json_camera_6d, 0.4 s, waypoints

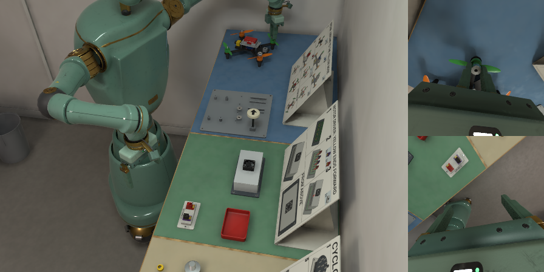R -182 107 1273, 4 73 68, -60 56 -56, 110. L 343 -498 2087, 5 73 68, 30 64 -71, 21. Base. Camera 2006, -4 -73 -68
{"right": {"position": [-0.182, 0.107, 1.273], "rotation": [0.797, 0.386, -0.464, -0.602, 0.565, -0.564], "gripper": 0.110}, "left": {"position": [0.343, -0.498, 2.087], "rotation": [0.952, -0.239, 0.190, 0.302, 0.641, -0.706], "gripper": 0.021}, "base": [0.000, 0.000, 0.000]}

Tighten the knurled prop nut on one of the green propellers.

{"right": {"position": [-0.182, 0.108, 1.274], "rotation": [0.797, 0.386, -0.464, -0.602, 0.565, -0.564], "gripper": 0.110}, "left": {"position": [0.343, -0.498, 2.086], "rotation": [0.864, 0.314, -0.395, -0.502, 0.606, -0.617], "gripper": 0.015}, "base": [0.000, 0.000, 0.000]}
